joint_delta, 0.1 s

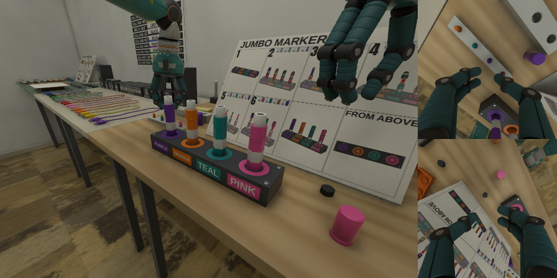R joints 130 30 -96 83 -65 75 107, 474 58 176, 1 1 -100, -84 54 0, 35, tips 0 -27 146, 12 26 147, -12 26 147. L joints 100 87 -96 80 -79 75 -36, 507 504 83, -4 10 -99, 67 -74 -10, 22, tips 0 20 145, 12 -18 147, -12 -19 147. Torso joints 437. Base. Head 40 25. Camera 175 59 208, 70 58 -42, 64 -77 0

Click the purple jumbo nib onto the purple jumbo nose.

R485534492505492504468499t500500500i500500500m500500500 L480481495479493474573501t500500500i500500500m500500500 E499500
